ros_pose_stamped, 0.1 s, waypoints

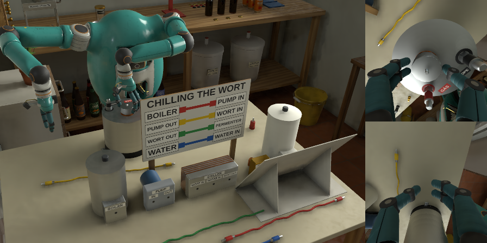R 391 -454 973, 0 0 -100, -100 -9 0, 21, tips 0 -20 146, 12 19 147, -12 18 146. L 405 -127 1002, 0 0 -100, -81 -58 0, 64, tips 0 42 145, 12 -39 147, -12 -39 146. Base. Camera 1815 -509 1877, -76 35 -55, 40 91 2
right_pose: {position: {x: 0.3912, y: -0.4535, z: 0.9730}, orientation: {x: -0.739, y: 0.674, z: 0.001, w: 0.001}}
right_gripper: {position: 0.0211}
right_thumb: {thumb_x: 0.0000, thumb_y: -0.0199, thumb_z: 0.1455}
right_index: {index_x: 0.0115, index_y: 0.0185, index_z: 0.1470}
right_middle: {middle_x: -0.0115, middle_y: 0.0181, middle_z: 0.1462}
left_pose: {position: {x: 0.4055, y: -0.1275, z: 1.0025}, orientation: {x: 0.890, y: -0.457, z: -0.002, w: 0.001}}
left_gripper: {position: 0.0639}
left_thumb: {thumb_x: 0.0000, thumb_y: 0.0415, thumb_z: 0.1455}
left_index: {index_x: 0.0115, index_y: -0.0394, index_z: 0.1465}
left_middle: {middle_x: -0.0115, middle_y: -0.0394, middle_z: 0.1464}
base: {forward: 0.0000, left: 0.0000, turn_left: 0.000}

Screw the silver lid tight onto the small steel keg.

right_pose: {position: {x: 0.3914, y: -0.4535, z: 0.9727}, orientation: {x: -0.739, y: 0.674, z: 0.000, w: -0.004}}
right_gripper: {position: 0.0212}
right_thumb: {thumb_x: 0.0000, thumb_y: -0.0201, thumb_z: 0.1455}
right_index: {index_x: 0.0115, index_y: 0.0186, index_z: 0.1469}
right_middle: {middle_x: -0.0115, middle_y: 0.0182, middle_z: 0.1462}
left_pose: {position: {x: 0.4036, y: -0.1266, z: 1.0018}, orientation: {x: 0.990, y: -0.144, z: 0.001, w: -0.001}}
left_gripper: {position: 0.0649}
left_thumb: {thumb_x: 0.0000, thumb_y: 0.0422, thumb_z: 0.1455}
left_index: {index_x: 0.0115, index_y: -0.0397, index_z: 0.1466}
left_middle: {middle_x: -0.0115, middle_y: -0.0390, middle_z: 0.1465}
base: {forward: 0.0002, left: -0.0004, turn_left: 0.000}
